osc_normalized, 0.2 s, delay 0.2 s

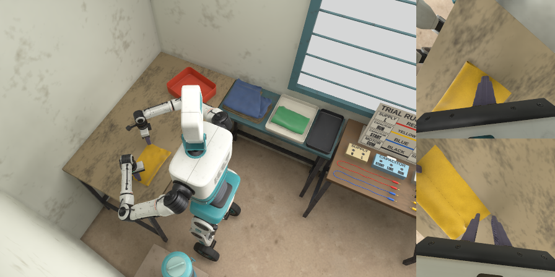R 534 -137 854, -2 2 -100, 69 -72 -3, 34. L 456 108 816, -2 -2 -100, 72 69 -3, 0. Base. Camera -357 589 2596, 27 -45 -85, -89 -46 -4

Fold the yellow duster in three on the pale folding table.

[0.000, 0.000, 0.000, 0.000, 0.000, 0.000, 0.47, -0.001, 0.018, 0.000, 0.000, 0.000, 0.000, 1.00, 0.000, 0.000, 0.000]
